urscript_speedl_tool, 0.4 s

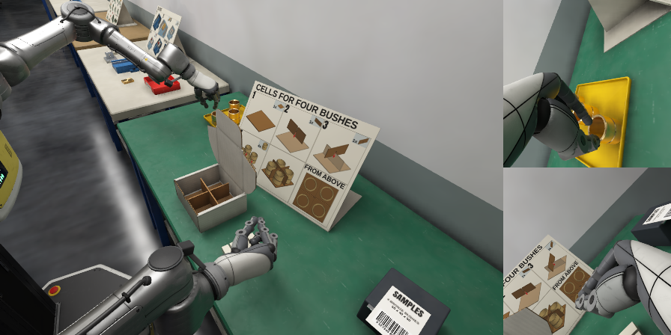R 16 478 397, 12 18 98, 99 0 -13, 0, tips 17 42 135, 18 55 135, 7 47 80, -11 44 71. L -166 530 1046, 6 95 30, -98 0 21, 8, tips 16 -33 134, 17 -68 136, 7 -47 80, -11 -43 71. Base. Camera 624, 0 63 78, 100 0 0

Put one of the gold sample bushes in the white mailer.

speedl(in_tool([0.000, 0.000, 0.001, 0.00, 0.00, 0.00]), a=5) # right
rq_move(255) # right
set_thumb([0.000, 0.000, 0.000]) # right
set_index([0.000, 0.000, 0.000]) # right
set_middle([0.000, 0.000, 0.000]) # right
set_ring([0.000, 0.000, 0.000]) # right
speedl(in_tool([-0.021, 0.001, 0.010, 0.01, 0.00, 0.00]), a=5) # left
rq_move(237) # left
set_thumb([0.000, 0.000, 0.000]) # left
set_index([0.000, 0.000, 0.000]) # left
set_middle([0.000, 0.000, 0.000]) # left
set_ring([0.000, 0.000, 0.000]) # left
set_base([0.000, 0.000, 0.000])
